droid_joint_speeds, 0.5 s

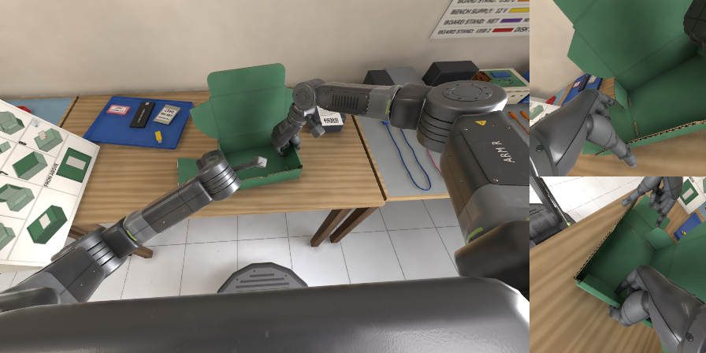R joints 81 24 -105 69 105 -59 -61, 510 -118 825, 6 -32 -95, -15 94 -32, 12, tips 16 28 123, 15 65 124, 6 44 65, -10 42 58, -21 41 52. L joints 30 24 -59 116 -6 -101 76, 424 106 844, 12 4 -99, -93 -34 -13, 73, tips 15 15 121, 15 -102 125, 6 -43 74, -10 -40 66, -22 -39 59. Torso joints 327. Base. Head -3 58. Camera 69 -4 1404, 52 -3 -86, -6 -100 0

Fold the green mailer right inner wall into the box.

[-0.02, 0.02, 0.02, -0.02, 0.03, 0.00, -0.03, 1.00, -0.001, 0.003, -0.003, 0.001, -0.003, -0.001, 0.001, 0.001, -0.002, 0.000, 0.002, -0.002, 0.000, 0.000, 0.000, 0.00, 0.00, 0.00, 0.00, 0.00, 0.00, 0.00, 0.28, 0.001, -0.005, 0.002, 0.000, 0.000, 0.000, 0.000, 0.000, 0.000, 0.000, 0.000, 0.000, 0.000, 0.000, 0.000, 0.000, 0.000, 0.000, 0.000, 0.00, 0.00]
